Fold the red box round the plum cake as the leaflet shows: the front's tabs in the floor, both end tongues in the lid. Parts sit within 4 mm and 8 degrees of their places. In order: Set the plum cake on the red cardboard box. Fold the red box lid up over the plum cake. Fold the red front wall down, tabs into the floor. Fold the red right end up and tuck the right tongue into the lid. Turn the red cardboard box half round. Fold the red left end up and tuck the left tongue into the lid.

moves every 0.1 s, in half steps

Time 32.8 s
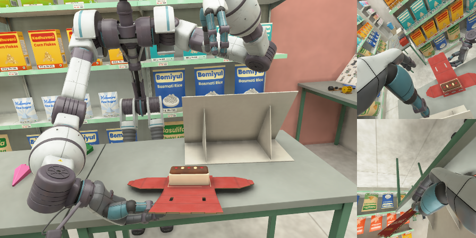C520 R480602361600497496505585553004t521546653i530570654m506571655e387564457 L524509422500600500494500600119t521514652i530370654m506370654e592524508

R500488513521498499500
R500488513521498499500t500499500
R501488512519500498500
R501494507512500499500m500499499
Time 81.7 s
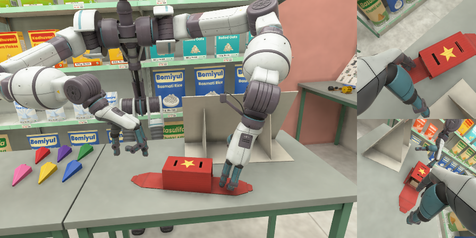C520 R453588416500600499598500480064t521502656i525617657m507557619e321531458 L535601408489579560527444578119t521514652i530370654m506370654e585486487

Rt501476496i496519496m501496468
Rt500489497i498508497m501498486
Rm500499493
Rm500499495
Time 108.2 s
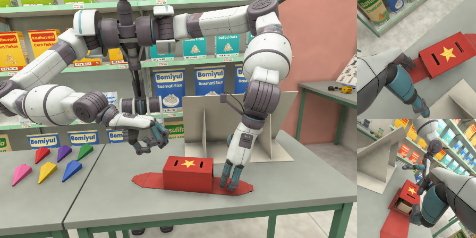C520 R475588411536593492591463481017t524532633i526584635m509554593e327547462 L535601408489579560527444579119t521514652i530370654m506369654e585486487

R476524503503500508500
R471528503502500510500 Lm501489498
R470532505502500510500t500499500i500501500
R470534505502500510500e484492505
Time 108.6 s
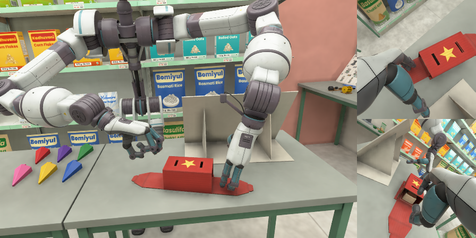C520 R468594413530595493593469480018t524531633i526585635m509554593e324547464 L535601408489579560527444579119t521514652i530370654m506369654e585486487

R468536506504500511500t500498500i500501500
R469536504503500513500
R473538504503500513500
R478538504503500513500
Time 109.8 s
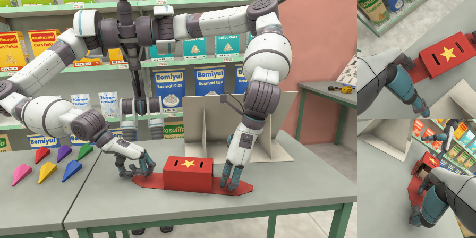C520 R457616416511599498597489479020t524530633i526586635m509554593e323548466 L535601408489579560527444579119t521514652i530370654m506370654e585486487

hold
R501502498
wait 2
R501502498 Lm500489498
R501504498
L499514506
R501504498 Lm499488499
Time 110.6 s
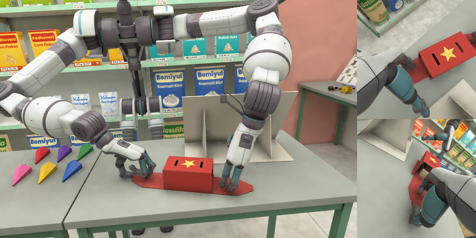C520 R457616416511599497597489479020t524530633i526586635m509554593e323549466 L535601408489579560527444579119t521514652i530370654m506370654e585486487

R501504498
R501506498
L500516504
R501504498 Lm500489499
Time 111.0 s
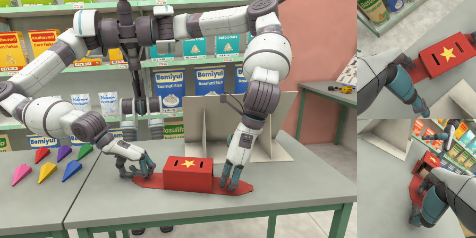C520 R457617416511599497597489479020t524530633i526586635m509554593e323549466 L535601408489579560527444579119t521514652i530370654m505370655e585486487

R502506496
R504506497
R504504497
R506504496
R508504497 Lm500488498
R508504497t499501500
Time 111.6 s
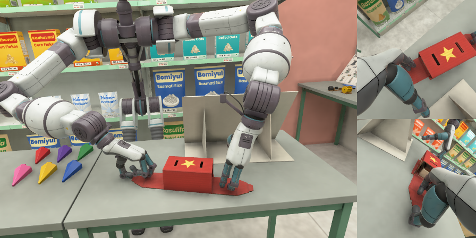C520 R457617416510599498597489479021t525529634i526586635m509554593e324549466 L535601408489579560527444579119t521514652i530370654m505370655e585486487

R509504496 Lm501487498
R509504496
hold
Rt499503499
R508504497
Rt499504498
hold
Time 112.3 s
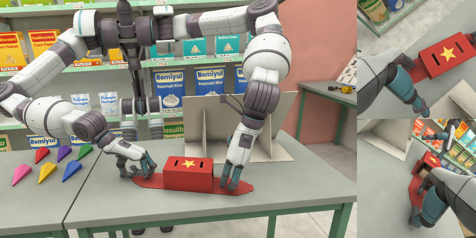C520 R457617416510599498597489479022t524528634i526586635m509554593e324549466 L535601408489579560527444579119t521514652i530370654m506370654e585486487

Rt499505498
Lm501487498
R508502497t499506498
R502502496500500500500
R504500497
R508498497t499506498 Lm501487498
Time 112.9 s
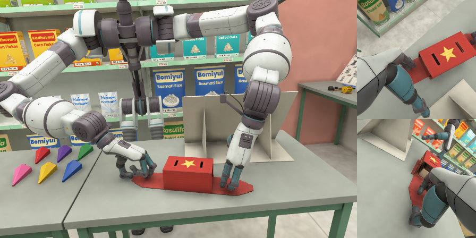C520 R457617416510599497597490479021t524528634i526586635m509554593e324549466 L535601408489579560527444579119t521514652i530370654m506370654e585486487

R508496497
R508496497t500507497
R508494497
R508494497
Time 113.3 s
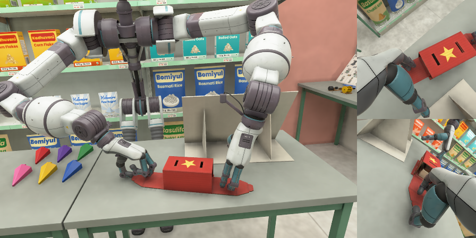C520 R457616416510599497597490479021t524528634i526586635m509554593e324549466 L535601408489579560526444579119t521514652i530370654m506370654e585486487

R508492497t500507497
R508492497t500508497
R508490497
R508490497
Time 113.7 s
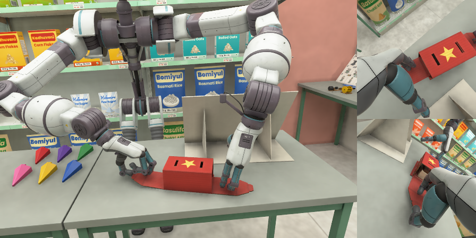C520 R457614416510599497597489479021t524529633i526586635m509554593e324548465 L535601408489579560526444579119t521514652i530370654m506370654e585486487

R508490497501498498500
R509488496
R509488496499500497500
R511488496498500495500
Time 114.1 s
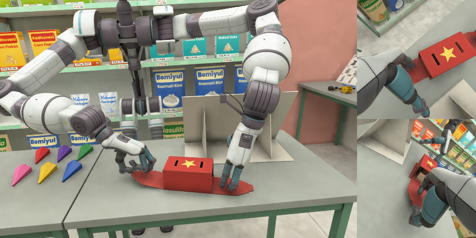C520 R457611416511599497597488479020t524529633i526586635m509554593e323547465 L535601408489579560526444579119t521514652i530370654m506370654e585486487

R511490496
R513488497500500496500
R513488496501500494500
R513488497501498494500t500507498
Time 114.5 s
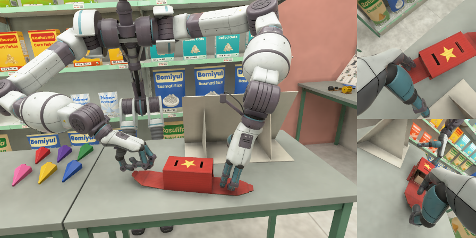C520 R459608415515599497597485479016t524534631i526586635m509554593e322547466 L535601408489579560526444579119t521514652i530370654m506370654e585486487

R508488497500498496500t500499501
R504486497498500495500t500495502
R504486497t500494502 L499514506
R504488497500500496500 Lm499487498
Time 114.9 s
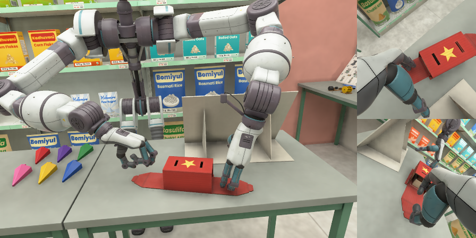C520 R460605415518598496596481480018t524532633i526586635m509554593e322547466 L535601408489579560527444579119t521514652i530370654m506370654e585486487

R506488496500500496500
R506488496500500496500
R508488497498500495500
R506492496498500495500
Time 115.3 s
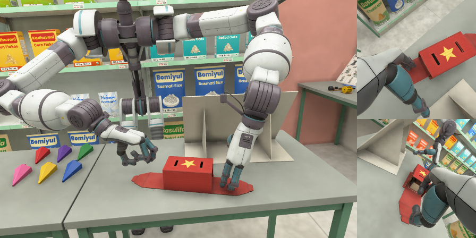C520 R462602415522597495595477480020t524530633i526586635m509554593e321547466 L535601408489579560527444579119t521514652i530370654m506369654e585486487

R506496496
R504496496501500498500 Lm500487499
R504498497
hold
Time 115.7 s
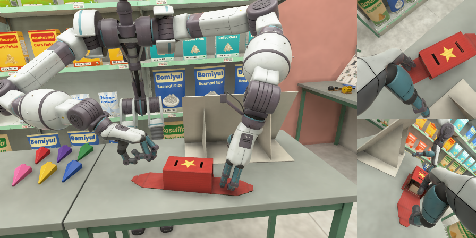C520 R463600415524597495595476480020t524530633i526586635m509554593e322547466 L535601408489579560527444579119t521514652i530370654m506370655e585486487

Lm500487498
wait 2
R498502499499494502500
R496502498499486502500t500499500i499501500e501484489
R495502497499480502500
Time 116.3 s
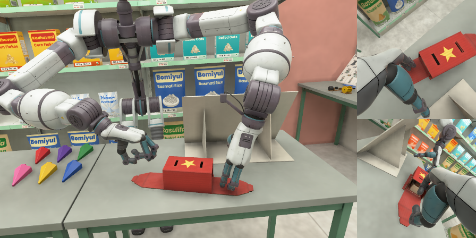C520 R462600415523597495596476485020t524530633i525586635m509554593e322546465 L535601408489579560527444579119t521514652i530370654m506369655e585486487

R495504497498478504500i500501500
R496504498498478504500 Lm500487497
R495502497498476504500 L499514506
R495504497498472504500
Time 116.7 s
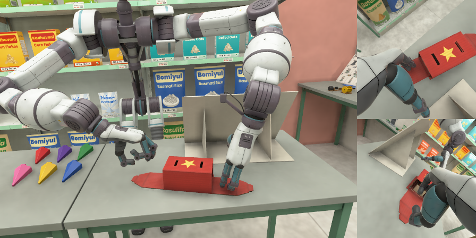C520 R461601415522598497598478502021t524529633i525587635m509554593e324544463 L535601408489579560527444579119t521514652i530370654m506369654e585486487

R496504496497470505500 Lm500488498
R495506497497470505500
R495506497499468506500t500499500i499501500
R495508497499468506500 Lm500489498
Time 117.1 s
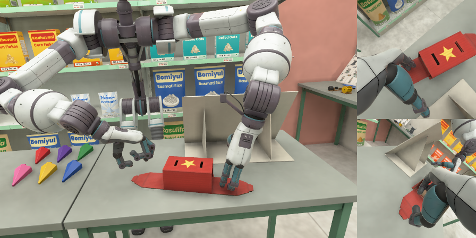C520 R459602415519598500595482525021t524529633i525587635m509554593e328544460 L535601408489579560527444578119t521514652i530370654m506369654e585486487

R497508496497466505500t500499500i500501500e532490476
R496510498496464507500
R495510497498464508500t500499500
R495510497498464508500 L500514504
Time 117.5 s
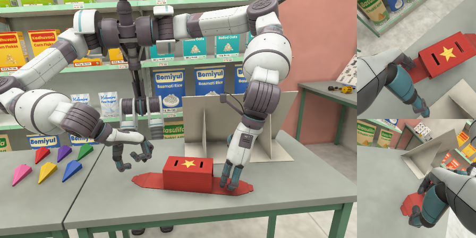C520 R458603415515599502586486550022t524528633i525588635m509554593e335543455 L535601408489579560527444578119t521514652i530370654m506369654e585486487

R495512497496464507500i500501500
R496510500496464507500 Lm500490499
R497508501496464507500t500499500
R498508499498464508500e542482474
